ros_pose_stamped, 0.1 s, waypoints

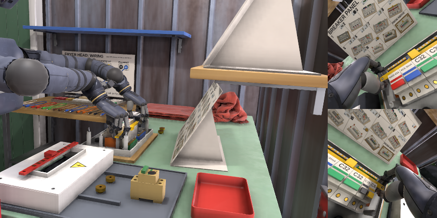R 538 -5 894, 5 -1 -100, 99 -13 5, 11, tips 15 34 124, 24 60 125, 6 61 125, -10 43 56, -22 42 51. L 567 220 894, 5 -1 -100, -99 13 -5, 10, tips 15 -35 123, 24 -60 125, 5 -60 125, -10 -43 56, -22 -42 51. Base. Camera 774 -968 1192, -8 98 -19, 99 9 5
right_pose: {position: {x: 0.5376, y: -0.0051, z: 0.8938}, orientation: {x: 0.750, y: 0.661, z: 0.017, w: 0.018}}
right_gripper: {position: 0.0114}
right_thumb: {thumb_x: 0.0151, thumb_y: 0.0343, thumb_z: 0.1244}
right_index: {index_x: 0.0243, index_y: 0.0605, index_z: 0.1253}
right_middle: {middle_x: 0.0060, middle_y: 0.0609, middle_z: 0.1248}
right_ring: {ring_x: -0.0104, ring_y: 0.0432, ring_z: 0.0559}
right_little: {little_x: -0.0221, little_y: 0.0416, little_z: 0.0509}
left_pose: {position: {x: 0.5667, y: 0.2199, z: 0.8939}, orientation: {x: -0.660, y: 0.751, z: -0.017, w: 0.015}}
left_gripper: {position: 0.0104}
left_thumb: {thumb_x: 0.0146, thumb_y: -0.0346, thumb_z: 0.1234}
left_index: {index_x: 0.0236, index_y: -0.0599, index_z: 0.1249}
left_middle: {middle_x: 0.0055, middle_y: -0.0601, middle_z: 0.1246}
left_ring: {ring_x: -0.0104, ring_y: -0.0430, ring_z: 0.0557}
left_little: {little_x: -0.0220, little_y: -0.0416, little_z: 0.0507}
base: {forward: 0.0000, left: 0.0000, turn_left: 0.000}

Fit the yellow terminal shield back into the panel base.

right_pose: {position: {x: 0.5373, y: -0.0053, z: 0.8925}, orientation: {x: 0.750, y: 0.661, z: 0.015, w: 0.017}}
right_gripper: {position: 0.0000}
right_thumb: {thumb_x: 0.0160, thumb_y: 0.0453, thumb_z: 0.1213}
right_index: {index_x: 0.0228, index_y: 0.0532, index_z: 0.1230}
right_middle: {middle_x: 0.0059, middle_y: 0.0567, middle_z: 0.1231}
right_ring: {ring_x: -0.0105, ring_y: 0.0435, ring_z: 0.0558}
right_little: {little_x: -0.0213, little_y: 0.0407, little_z: 0.0515}
left_pose: {position: {x: 0.5663, y: 0.2202, z: 0.8916}, orientation: {x: -0.657, y: 0.754, z: -0.014, w: 0.011}}
left_gripper: {position: 0.0000}
left_thumb: {thumb_x: 0.0174, thumb_y: -0.0570, thumb_z: 0.1148}
left_index: {index_x: 0.0217, index_y: -0.0486, index_z: 0.1209}
left_middle: {middle_x: 0.0054, middle_y: -0.0492, middle_z: 0.1198}
left_ring: {ring_x: -0.0107, ring_y: -0.0433, ring_z: 0.0556}
left_little: {little_x: -0.0213, little_y: -0.0408, little_z: 0.0513}
